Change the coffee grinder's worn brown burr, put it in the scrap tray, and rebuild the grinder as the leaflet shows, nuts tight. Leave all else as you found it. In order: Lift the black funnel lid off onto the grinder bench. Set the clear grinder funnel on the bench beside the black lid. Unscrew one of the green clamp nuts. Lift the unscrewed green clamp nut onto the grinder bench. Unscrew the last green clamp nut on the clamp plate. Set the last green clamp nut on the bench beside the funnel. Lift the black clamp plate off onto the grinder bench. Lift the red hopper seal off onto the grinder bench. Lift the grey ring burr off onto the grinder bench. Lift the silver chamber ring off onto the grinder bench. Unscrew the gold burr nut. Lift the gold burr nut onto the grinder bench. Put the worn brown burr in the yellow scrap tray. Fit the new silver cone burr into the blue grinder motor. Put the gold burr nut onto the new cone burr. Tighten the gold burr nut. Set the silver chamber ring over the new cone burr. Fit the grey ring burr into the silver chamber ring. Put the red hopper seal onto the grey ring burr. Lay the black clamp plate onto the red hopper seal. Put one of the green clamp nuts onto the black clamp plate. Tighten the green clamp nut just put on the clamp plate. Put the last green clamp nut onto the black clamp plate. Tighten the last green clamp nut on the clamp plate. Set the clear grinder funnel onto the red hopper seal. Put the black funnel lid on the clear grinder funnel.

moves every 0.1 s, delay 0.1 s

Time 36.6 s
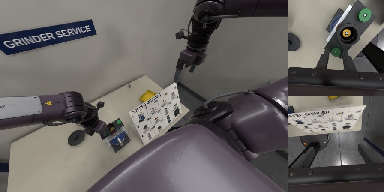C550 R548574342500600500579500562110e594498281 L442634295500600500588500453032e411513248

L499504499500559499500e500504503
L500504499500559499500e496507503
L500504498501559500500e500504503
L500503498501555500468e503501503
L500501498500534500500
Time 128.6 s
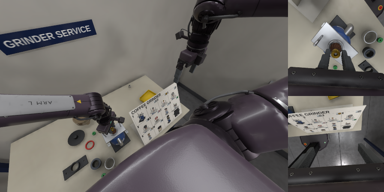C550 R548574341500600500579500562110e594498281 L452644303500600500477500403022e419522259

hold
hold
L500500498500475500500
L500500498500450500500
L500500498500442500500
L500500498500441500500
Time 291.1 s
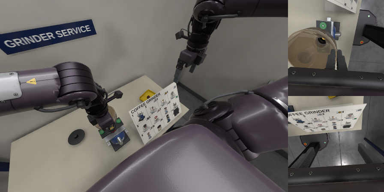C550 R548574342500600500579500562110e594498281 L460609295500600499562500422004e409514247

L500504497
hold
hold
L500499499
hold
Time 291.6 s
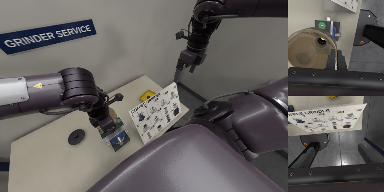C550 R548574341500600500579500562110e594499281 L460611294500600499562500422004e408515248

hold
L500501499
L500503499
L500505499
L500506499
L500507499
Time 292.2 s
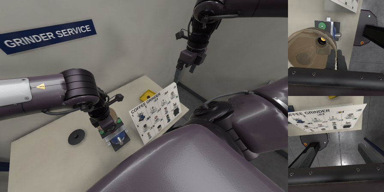C550 R548574341500600500579500562110e594498281 L460613295500600499562500422004e409516249

L499509499
L499510499
L500509498
L500505499
L500502499
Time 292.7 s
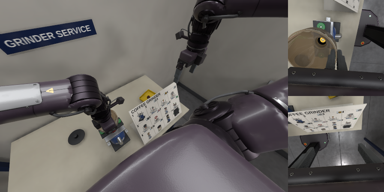C550 R548574341500600500579500562110e594499281 L460618295500600499562500422004e409519250

hold
hold
L500502499500500499524
hold
hold
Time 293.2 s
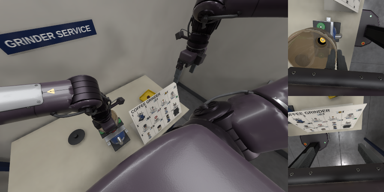C550 R548574342500600500579500562110e594498282 L460618295499600500562501422004e408519251

L500502499499500499500
hold
L500500499
hold
hold
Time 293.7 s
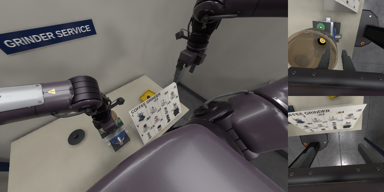C550 R548574342500600500579500562110e594498281 L460619295500600499562499422028e409519250

L500491497
L500478498
L493468499
L483463501
L469470502500500500522
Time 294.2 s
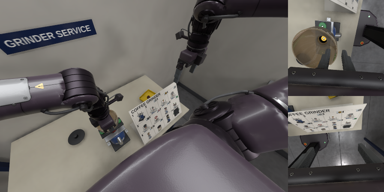C550 R548574341500600500579500562110e594498281 L459610295500600499562500422028e408515247

L454486503
L445505504
L443519506
L446527506e486512492
L449531505e488513495
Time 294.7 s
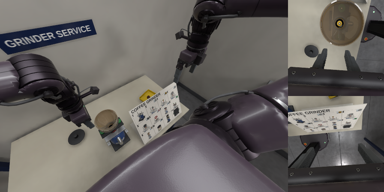C550 R548574342500600500579500562110e594498282 L435606298501600499562499422050e399514237

L452534503
L454536502
L455539503
L456541505
L459542505e493531507
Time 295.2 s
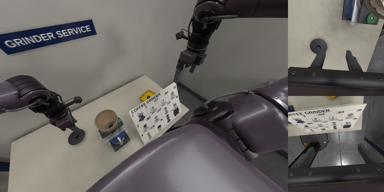C550 R548574342500600500579500562110e595499281 L408626301501600499562499422050e393524235

L462543503e492539506
L464545502e494540506
L466547501e498541508
L468547501e500542509
L469546502e507539513
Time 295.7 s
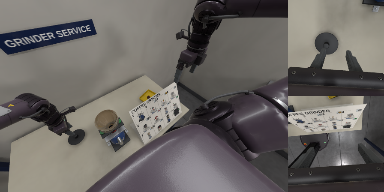C550 R549574341500600500579500562110e595499281 L388651303500600499562499422050e390544238

L473540503
L480532502
L487523501
L492514500e507519505
L496507500
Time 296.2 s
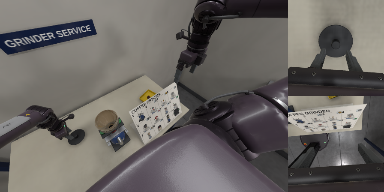C550 R549574341500600500579500562110e595499281 L374671304500600499562499422050e395560244

hold
L501500499
hold
hold
hold
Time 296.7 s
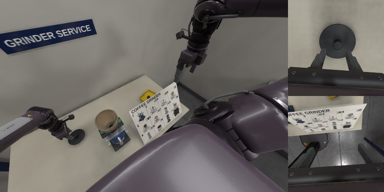C550 R549574341500600500579500562110e595499281 L373673304500600499562499422050e395563245

L505504500
L509509500
L507513500
L502515500
L500516499
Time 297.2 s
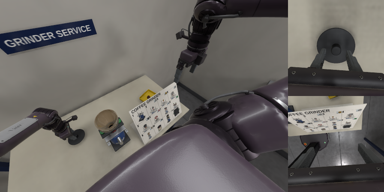C550 R549574341500600500579500562110e595499281 L376678305500600499562499422050e397565246

L500514499501500500460
L499508498500500500460
L500502498500500500460
hold
hold
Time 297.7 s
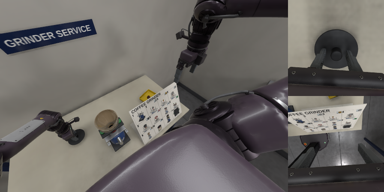C550 R549574341500600500579500562110e595499281 L376683305500600499562499422049e400570248

L500499499500500500460
L500499499500500500472
hold
L500498498
L500491498
L500484498
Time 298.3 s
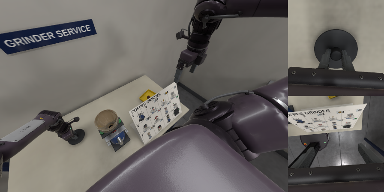C550 R549574341500600500579500562110e595499281 L375683305500600499562499422026e400570248

L500481498
L499483498
L500489499
hold
hold
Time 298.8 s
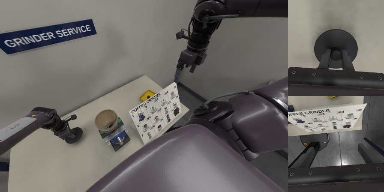C550 R549574341500600500579500562110e595499281 L375675305500600499562499422026e396564246

hold
L506485498
L512468498
L518454498
L523447497
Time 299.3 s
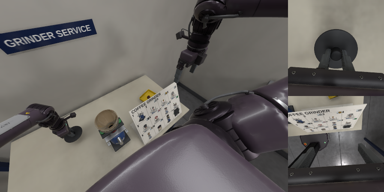C550 R549574341500600500579500562110e595499281 L379666305500600499562500422026e394559243

L526442498
L529443499
L531445499
L532446499
L535448500e507467500
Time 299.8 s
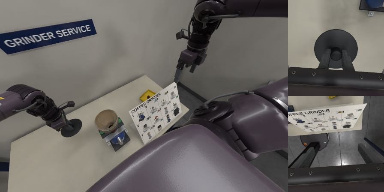C550 R549574341500600500579500562110e595499281 L394636305500600500562500422026e389541236

L538450500e514459504
L541450499e517458504
L543450499e520459503
L544453500e524461504
L546456500e527463504
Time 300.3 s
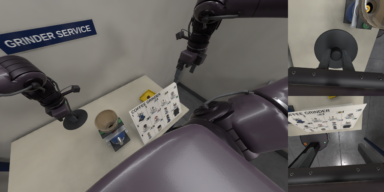C550 R548574341500600500579500562110e595499281 L415609306500600500562500422026e396520236

L550463499e527470506
L555472498e524480509
L557486497
L553500497
L537515497
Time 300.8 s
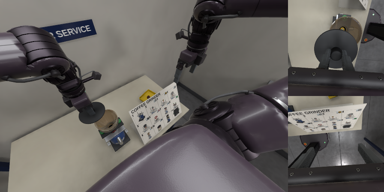C550 R548574342500600500579500562110e594499281 L444594306500600499562500422026e409506240

L518523497
L506522498
L501517498
L500513498
L500511498
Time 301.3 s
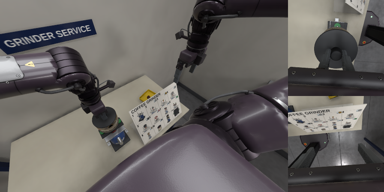C550 R548574341500600500579500562110e594498281 L452605305500600499562499422026e411511247

L500511498
L499511498
L499507498
hold
hold
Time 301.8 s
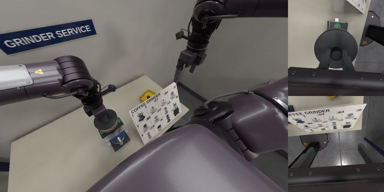C550 R548574341500600500579500562110e594499281 L452610305500600499562499422026e410514248

hold
L500501498500500500524
hold
hold
hold
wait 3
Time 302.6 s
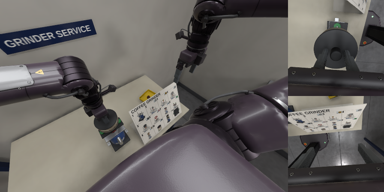C550 R548574341500600500579500562110e594499281 L452610305500600499562499422047e410514249

hold
L500492499
L500480499
L500470497
L500465493
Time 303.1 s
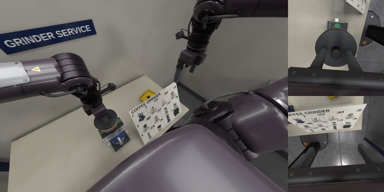C550 R548574341500600500579500562110e594499281 L452606305500600499562499422050e410512247

L504467481e500481482
L508472465e499476473
L510480454e494480470
L511487450e489489473
L510492456
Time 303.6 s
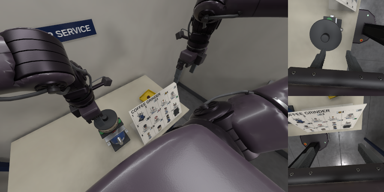C550 R548574341500600500579500562110e594499281 L455591292500600500562500422050e409502235

L507495467
L505498478
L504500486
L503500492500500500500
L501500496
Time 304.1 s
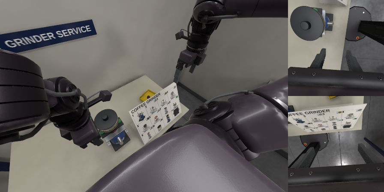C550 R548574342500600500579500562110e594499282 L459588276500600499562500422050e405501227

hold
hold
hold
hold
hold
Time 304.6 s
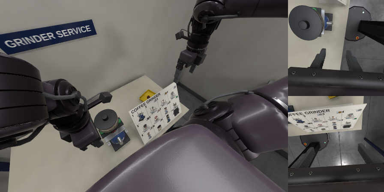C550 R548574342500600500579500562110e594499282 L459589276500600500562500422050e404501227

hold
hold
hold
hold
hold
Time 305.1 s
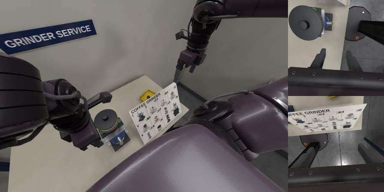C550 R548574342500600500579500562110e594499282 L459589276500600500562500422050e404501227

done
